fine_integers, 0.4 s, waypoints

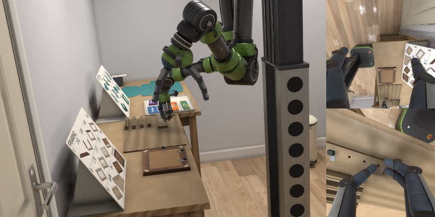R 380 -371 858, -1 2 -100, -43 90 2, 14, tips 0 -16 146, 12 15 147, -12 15 147. L 358 497 1192, 2 2 -100, 99 -14 2, 126, tips 0 75 145, 12 -74 147, -12 -74 147. Base. Camera 447 1669 1502, -3 -96 -28, -99 6 -11
37993,-37142,85818,6895,-30591,-274,1405,0,-1624,14571,1152,1501,14694,-1151,1479,14676,35842,49679,119184,-23712,-20596,-430,12610,0,7518,14543,1152,-7409,14653,-1151,-7409,14653,0,0,0

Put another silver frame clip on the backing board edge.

39202,-48624,85428,7105,-30301,-166,1389,0,-1601,14564,1152,1498,14618,-1151,1469,14680,35827,49632,119201,-23710,-20595,-422,12610,0,7519,14542,1151,-7410,14652,-1151,-7410,14652,1,9,2
